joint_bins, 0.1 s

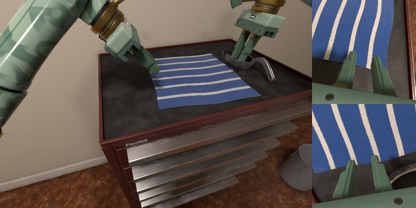R joints 128 57 -84 73 156 -139 -10, 598 -408 70, 1 16 -99, 99 -12 -1, 24. L joints 105 1 -49 73 125 -109 9, 575 -115 92, -8 -65 -75, -99 12 1, 25. Torso joints 120. Camera 256 -25 264, 70 -22 -68, -29 -96 0

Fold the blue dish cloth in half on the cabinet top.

131 130 129 132 131 125 133 56 132 130 126 133 128 131 131 57 121
